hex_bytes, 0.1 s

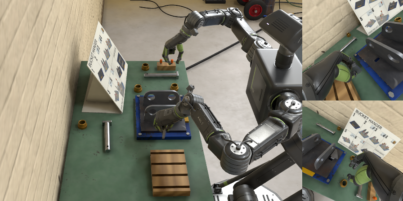R 141 1034 1647, 6 98 -18, -100 5 -6, 22, tips 15 28 124, 24 65 125, 6 66 125, -10 40 66, -22 39 60. L 95 1124 1265, 4 99 16, 98 -1 -18, 5, tips 15 -37 124, 24 -57 126, 6 -58 125, -10 -42 56, -22 -42 51. Base. Camera 2072, 2 61 79, 100 -3 0

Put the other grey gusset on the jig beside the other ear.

800800800800800800C4080080080080080080080080080080080080080080080084A7E68048297E9748FFF800800800800800800800800800800800800800800800800800800
